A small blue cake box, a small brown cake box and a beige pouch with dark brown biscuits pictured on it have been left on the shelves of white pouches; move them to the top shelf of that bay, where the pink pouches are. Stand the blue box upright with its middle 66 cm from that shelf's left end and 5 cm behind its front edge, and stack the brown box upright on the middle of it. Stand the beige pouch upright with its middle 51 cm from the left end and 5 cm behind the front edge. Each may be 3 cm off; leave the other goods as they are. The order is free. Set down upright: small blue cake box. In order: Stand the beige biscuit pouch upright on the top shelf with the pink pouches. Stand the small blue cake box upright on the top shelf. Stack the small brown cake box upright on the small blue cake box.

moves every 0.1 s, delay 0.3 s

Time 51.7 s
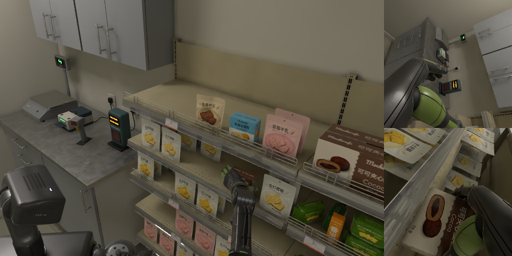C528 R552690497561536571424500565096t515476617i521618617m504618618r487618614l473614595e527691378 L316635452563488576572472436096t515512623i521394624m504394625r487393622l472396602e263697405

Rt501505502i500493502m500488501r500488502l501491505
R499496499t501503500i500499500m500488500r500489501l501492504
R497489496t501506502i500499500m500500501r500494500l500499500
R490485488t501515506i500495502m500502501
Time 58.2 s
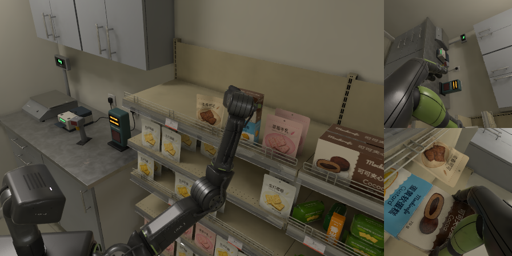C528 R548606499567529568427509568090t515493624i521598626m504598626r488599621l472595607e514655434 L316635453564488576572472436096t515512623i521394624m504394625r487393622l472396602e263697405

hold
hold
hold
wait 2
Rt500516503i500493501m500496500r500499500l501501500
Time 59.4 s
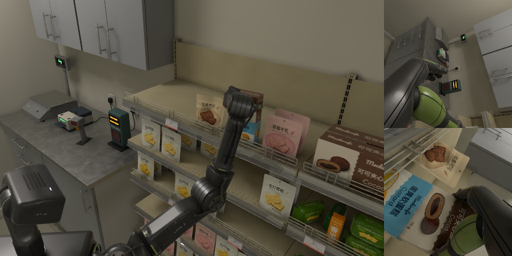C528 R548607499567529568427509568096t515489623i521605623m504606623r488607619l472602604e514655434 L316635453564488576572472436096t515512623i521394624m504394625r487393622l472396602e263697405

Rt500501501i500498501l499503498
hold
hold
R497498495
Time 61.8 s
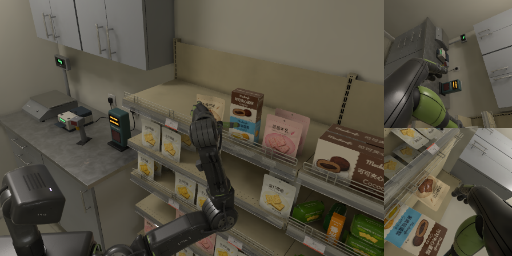C528 R522607469568521570427508568096t515476616i521617617m504619618r487619614l472614595e522663423 L316635453563488576572472436096t515512623i521394624m504394625r487393622l472396602e263697405

hold
R500499500
hold
hold
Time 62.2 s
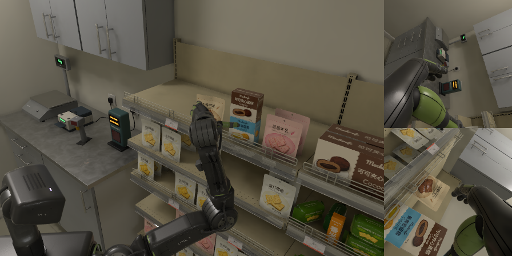C528 R522607469568521570427508568096t515476616i521617617m504619618r487619614l472614595e522663423 L316635453563488576572472436096t515512623i521394624m504394625r487393622l472396602e263697405

hold
hold
hold
hold
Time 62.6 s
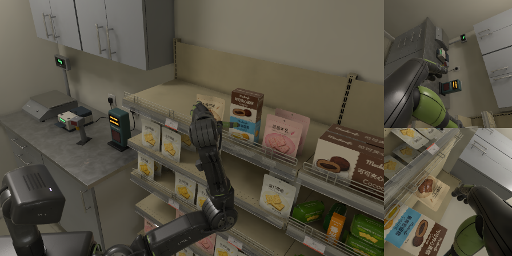C528 R522607469568521570427508568096t515476616i521617617m504619618r487619614l472614595e522663423 L316635453563488576572472436096t515512623i521394624m504394625r487393622l472396602e263697405

done
